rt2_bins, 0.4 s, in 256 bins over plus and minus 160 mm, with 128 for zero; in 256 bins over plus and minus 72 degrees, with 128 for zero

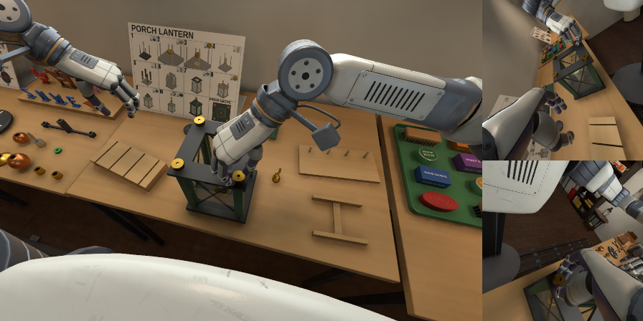R 333 73 985, 1 -1 -100, -57 82 -1, 17, tips 13 31 123, 24 65 125, 6 61 124, -10 40 64, -21 40 57. L 426 392 1003, 0 0 -100, -25 97 0, 44, tips 15 -17 124, 24 -77 125, 6 -76 125, -10 -40 66, -21 -39 59. Base. Head 14 55. Camera 120 15 1348, 56 14 -82, 24 -97 0

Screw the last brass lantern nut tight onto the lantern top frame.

0 128 128 128 128 129 62 252 128 128 128 128 128 128 128 128 128 128 128 125 129 129 127 128 128 128 128 128 128 139 128 128 128 128 128 128 128 128 128 128 128 128 128 128 128 128 128 128 128 128
